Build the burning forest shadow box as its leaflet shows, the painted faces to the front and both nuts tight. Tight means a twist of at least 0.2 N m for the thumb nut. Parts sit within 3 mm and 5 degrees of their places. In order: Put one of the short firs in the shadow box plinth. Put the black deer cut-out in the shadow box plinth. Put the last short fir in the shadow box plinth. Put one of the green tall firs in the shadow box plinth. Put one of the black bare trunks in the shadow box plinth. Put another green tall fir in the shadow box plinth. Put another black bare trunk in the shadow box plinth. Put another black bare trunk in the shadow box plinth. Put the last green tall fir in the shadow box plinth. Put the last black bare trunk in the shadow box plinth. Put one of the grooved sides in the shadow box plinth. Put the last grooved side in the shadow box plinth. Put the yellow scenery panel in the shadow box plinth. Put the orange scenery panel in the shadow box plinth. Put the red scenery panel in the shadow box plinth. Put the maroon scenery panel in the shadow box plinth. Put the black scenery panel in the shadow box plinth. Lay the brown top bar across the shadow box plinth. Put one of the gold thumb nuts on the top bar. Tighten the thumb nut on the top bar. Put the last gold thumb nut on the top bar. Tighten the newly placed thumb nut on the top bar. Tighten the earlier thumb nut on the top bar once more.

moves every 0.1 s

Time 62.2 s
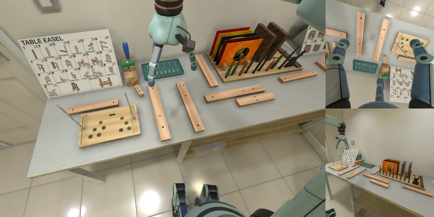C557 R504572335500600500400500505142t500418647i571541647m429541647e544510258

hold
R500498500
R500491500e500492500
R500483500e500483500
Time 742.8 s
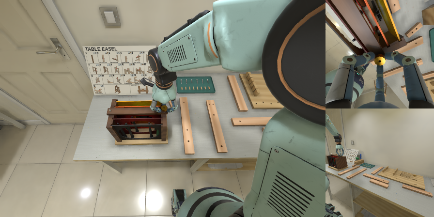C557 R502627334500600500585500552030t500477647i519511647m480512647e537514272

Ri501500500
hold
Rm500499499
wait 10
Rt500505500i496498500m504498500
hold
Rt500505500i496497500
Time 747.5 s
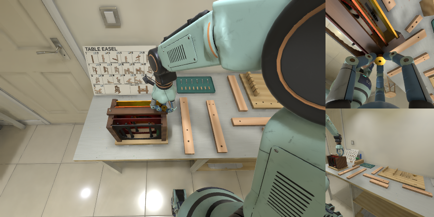C557 R502628334500600500594500535021t500482647i516508646m483511646e537514272

R500500500500515500500
R500499500500515500500i493498497m505495498
R500499500500516500500
R500500500500516500500
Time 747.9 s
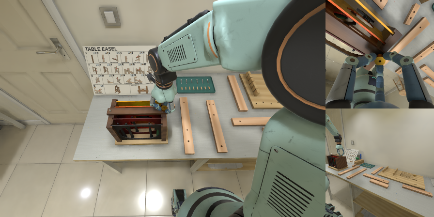C557 R502627334500600500599500512021t500482647i516508646m483511647e537514272

R500500500500515500500
R500500500500515500500
R500500500500515500500
R500500499500515500500
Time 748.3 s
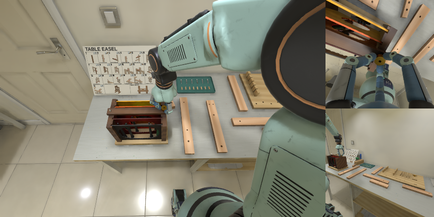C557 R502628334500600500599500489021t500482647i516508646m483511647e537514272

R500500499500515500500
R500500500500516500500i492499497m505494497
R500500500500516500500t500505498m506494497
R500499499500515500500m505494497
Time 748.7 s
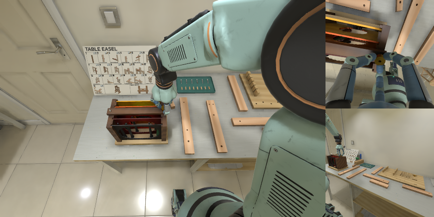C557 R502628334500600500594500466021t500482647i516509646m483510646e537514272

R500499499500515500500
R500500500500514500500
R500500500500508500500i491498497m506494497
Ri492498497
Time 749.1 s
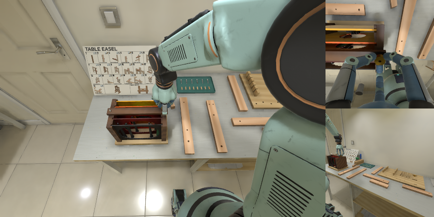C557 R502628334500600500588500452021t500482647i516509646m483510646e537514272

Ri493498497
Rm506495497
Rt500503499i495499498m504496498
R500500500t500501500i499500500m501499500
Rt500499500i501501500m499501500
Rt500497500i503502500m497502500
Rt500496500i503502500m497502500
Rm497501500
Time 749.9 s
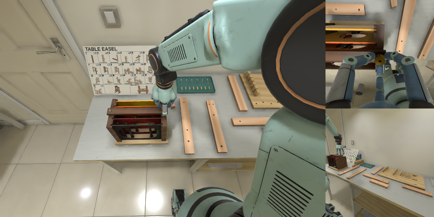C557 R502628334500600500588500452028t500478647i519511647m480512647e537514272

Rt500497500i502501500m499500500
hold
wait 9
R500500500500497500500
R500500500500486500500
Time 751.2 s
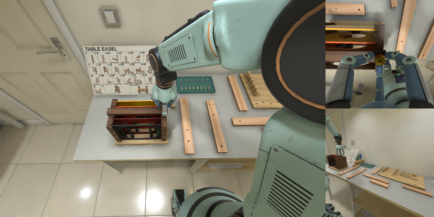C557 R502628334500600500589500454031t500476647i520512647m479512647e537514272

R500500499500475500500
R500500499500470500500
R500500500500469500500
R501500500500469500500
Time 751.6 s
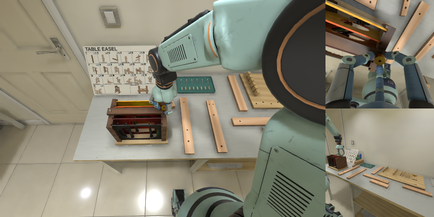C557 R502628334500600500600500493031t500476647i520512647m479512647e537514272

R501500500500469500500
R500500500500470500500
R500500500500470500500
R500500500500469500500
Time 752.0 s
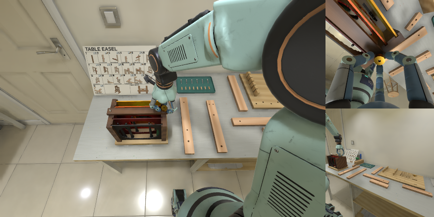C557 R503628334500600500594500533031t500476647i520512647m479512647e537514272

R500500500500469500500
R500500500500470500500
R500500500500469500500
R500500500500469500500
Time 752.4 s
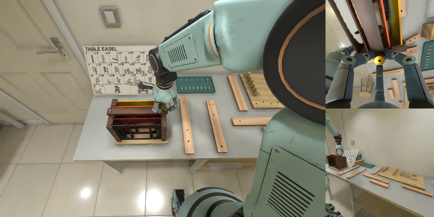C557 R503627334500600500565500576031t500476647i520512647m479512647e537514272

R500500500500469500500
R500500500500470500500
R500500499500470500500
R500500499500469500500
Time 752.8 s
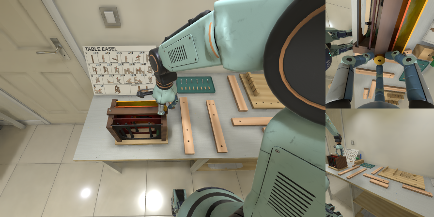C557 R503627334500600501530500595031t500476647i520512647m479512647e537514272

R500500500500469500500
R500500500500469500500
R500500500500469500500
R500500500500470500500
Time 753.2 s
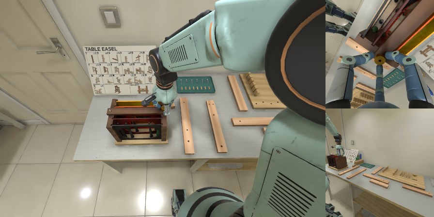C557 R502627333500600501477499597031t500476647i520512647m479512647e537514271

R500500500500470499500
R500500501500469499500
R499500501500469500500
R500500500500470500500
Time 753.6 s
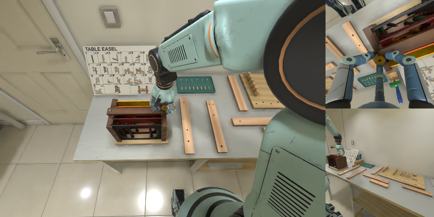C557 R502627334500600501436500577031t500476647i520512647m479512647e537514272

R500500499500469500500
R500500500500472500500
R500500500500484500500
hold
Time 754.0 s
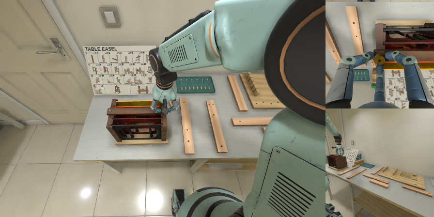C557 R502627334500600501412500548031t500476647i520512647m479512647e537514272

hold
hold
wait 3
Rt500506500i496498500m505497500
hold
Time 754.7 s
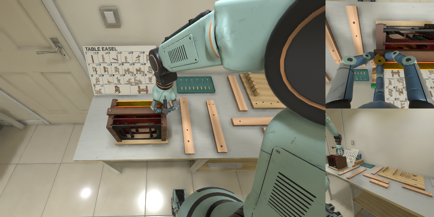C557 R502627333500600501412500548027t500479647i519511647m481511647e537514272

Rt500506500i495497500m505497500
Rt500501500i495497500m505497500
Rt500504498i497498498m503498498
R500501501t500507497i493496496m507496496
Rt500509496i491495495m509495495
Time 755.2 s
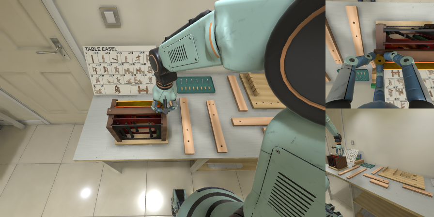C557 R502628334500600501412500548022t500481647i517509647m484509647e537514272

hold
hold
hold
R500500500
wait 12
R500500500500503500500
R500500500500518500500
